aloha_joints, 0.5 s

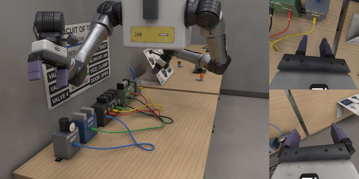R joints 48 7 -19 94 25 -107 120, 636 -133 392, 44 20 -87, 90 -9 43, 94. L joints -42 13 -111 97 -56 -67 21, -338 -114 178, 1 -58 -81, -100 -2 0, 40. Torso joints 556. Base. Camera 1179 352 585, -88 -36 -32, -37 93 -2
[-0.729, 0.219, -1.935, 1.697, -0.980, -1.165, 0.367, 0.42, 0.841, 0.127, -0.332, 1.643, 0.445, -1.873, 2.097, 1.00, 0.556, 0.000, 0.000, 0.000]

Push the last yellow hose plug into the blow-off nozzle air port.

done
